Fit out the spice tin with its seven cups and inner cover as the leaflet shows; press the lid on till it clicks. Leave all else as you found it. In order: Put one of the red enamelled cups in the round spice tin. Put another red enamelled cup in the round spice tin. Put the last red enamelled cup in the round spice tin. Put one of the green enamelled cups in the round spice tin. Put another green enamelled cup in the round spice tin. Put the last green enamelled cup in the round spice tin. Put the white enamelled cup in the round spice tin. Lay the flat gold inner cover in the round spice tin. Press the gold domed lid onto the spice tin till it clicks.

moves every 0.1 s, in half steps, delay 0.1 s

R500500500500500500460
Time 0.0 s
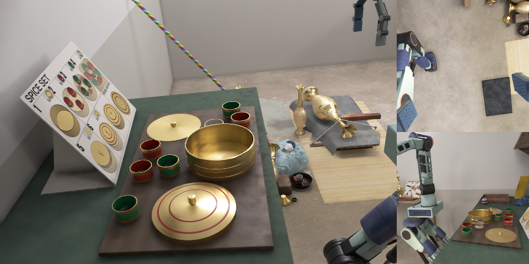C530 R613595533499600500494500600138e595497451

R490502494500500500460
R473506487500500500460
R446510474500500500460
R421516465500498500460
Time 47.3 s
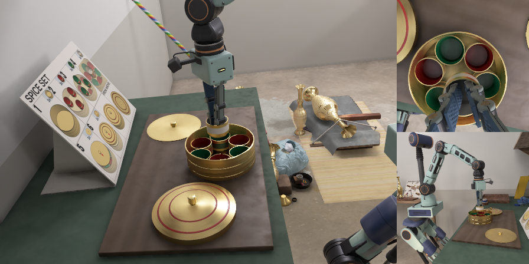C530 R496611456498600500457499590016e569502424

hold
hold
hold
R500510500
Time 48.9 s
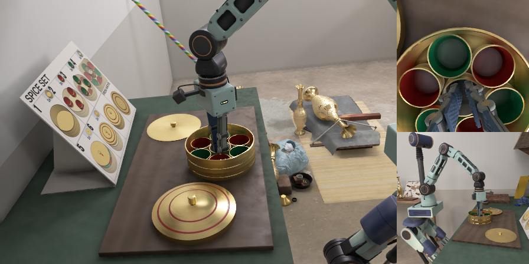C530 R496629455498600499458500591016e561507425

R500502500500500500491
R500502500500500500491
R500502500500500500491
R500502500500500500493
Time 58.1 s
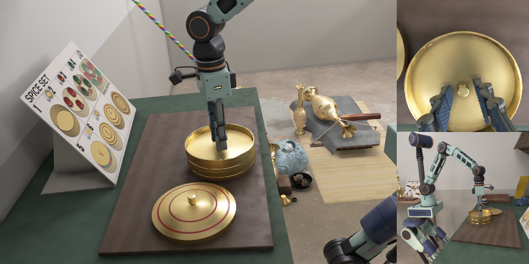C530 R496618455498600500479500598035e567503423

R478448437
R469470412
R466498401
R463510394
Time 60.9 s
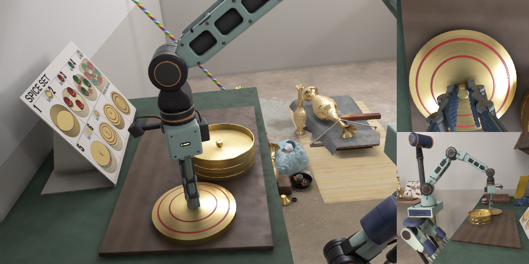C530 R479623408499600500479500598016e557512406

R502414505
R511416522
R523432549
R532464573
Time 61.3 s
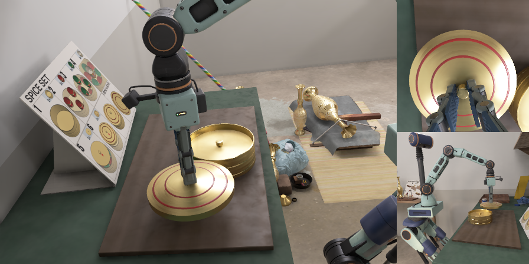C530 R480607410498600500479500598016e563507407

R539490586
R540506591
R542506592
R542506592501500498500
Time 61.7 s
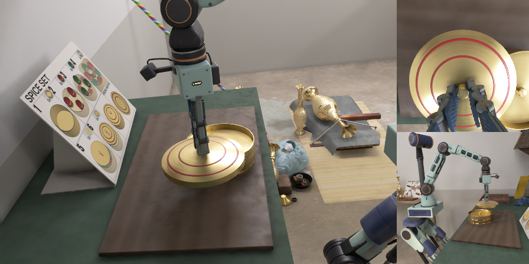C530 R489604430498600499479500598016e571501416

R538506583
R530506565
R520502546
R511500522
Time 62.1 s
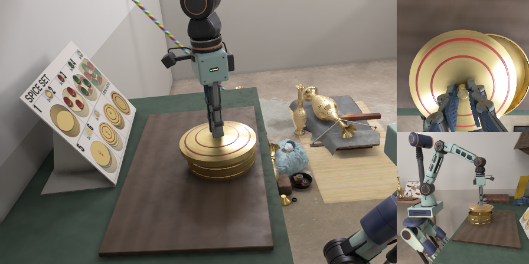C530 R495605445499600499479501598016e573500420

hold
hold
R498500515
R495500529
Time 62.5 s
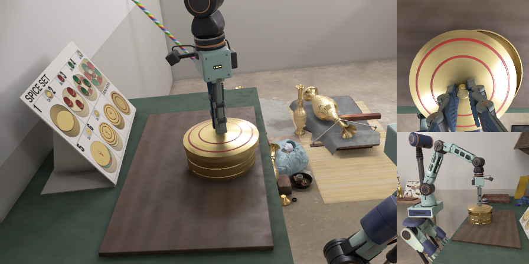C530 R497605448499600500479500598016e573500421

R495502534
R495502529
R498506520
R499512506
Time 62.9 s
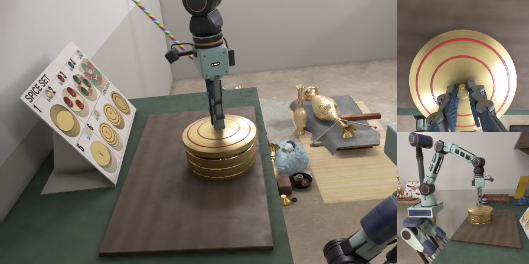C530 R496606454499600499479500598016e571501423

R501518498
R501520498
R500520500
R500518500
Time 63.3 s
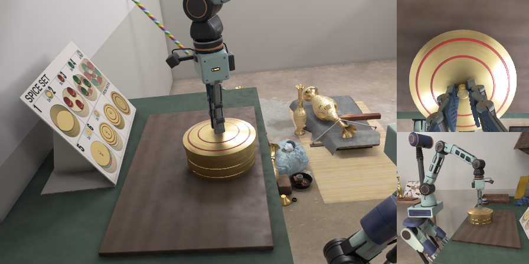C530 R496610455499600500479500598016e569502423

R500518500
R502516501
R501518503
R501516503
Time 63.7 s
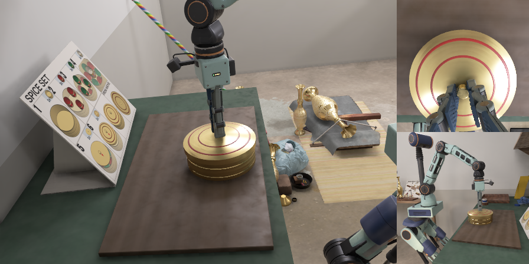C530 R496612455498600500479500598016e568502423

hold
hold
R501510503
R501506503501500498527
hold
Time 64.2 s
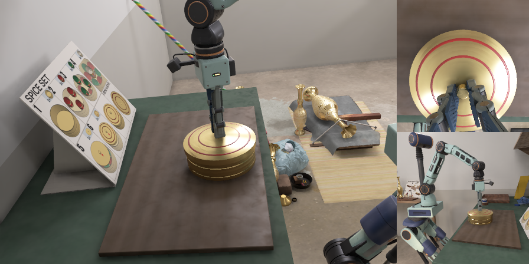C530 R496612455498600499479500598016e568503423

hold
hold
hold
hold
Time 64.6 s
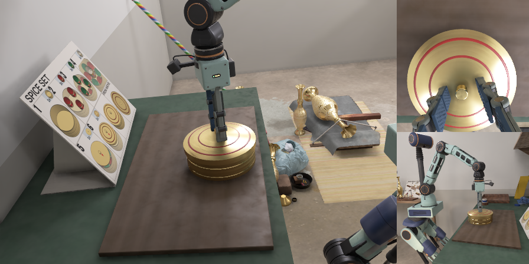C530 R496613455499600500479500598043e568503423

R500496500
R501486498
R501474498
R500454500
R499434502
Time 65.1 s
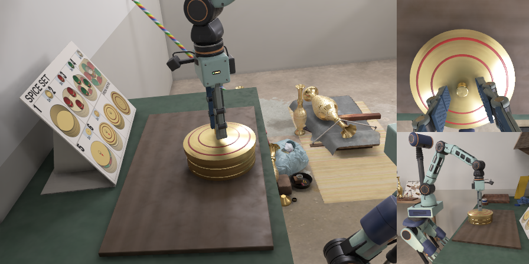C530 R496610455499600500479500598043e569502423

R500424500
R501430498
R498446499
R500462500
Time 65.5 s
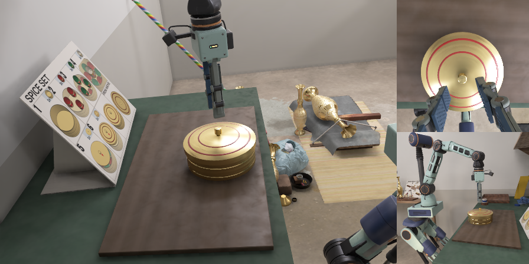C530 R496593455499600500479500598043e575499423

R500482500
hold
hold
hold
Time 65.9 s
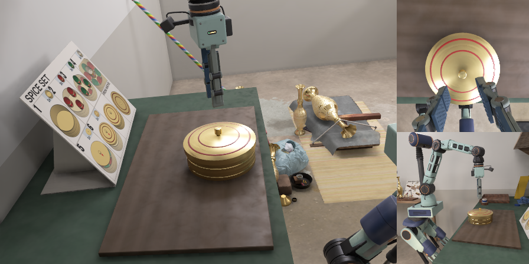C530 R496590455499600500479500598043e576499423

hold
hold
hold
hold
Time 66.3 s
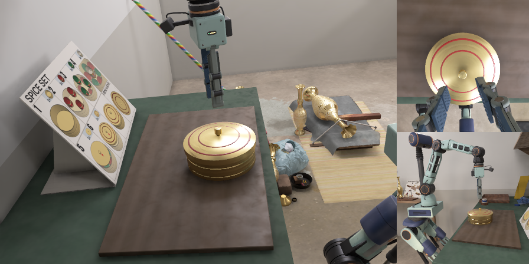C530 R496590455499600500479500598043e576499423

hold
hold
hold
hold
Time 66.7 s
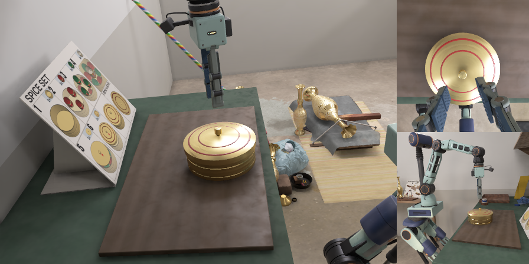C530 R496590455499600500479500598043e576499423

done
